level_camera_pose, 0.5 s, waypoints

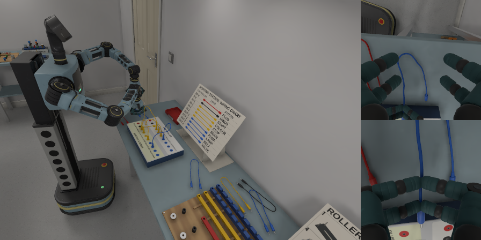R -241 808 1171, 5 99 11, 89 -10 45, 0, tips 19 -5 109, 19 6 110, -19 6 108, -19 -7 107. L -294 755 1346, 0 100 0, 85 0 53, 57, tips 19 37 119, 19 -36 119, -19 -37 119, -19 36 119. Base. Camera 862, 5 58 81, 100 -9 0
R440702543505599511589490545000t500500500i500500500m500500500r500500500 L426689587500600500585500553057t500500500i500500500m500500500r500500500 B500500500

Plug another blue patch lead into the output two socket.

R422696528512599511599488497000t500513487i500480479m500483482r500518483 L445690563500600500585500553057
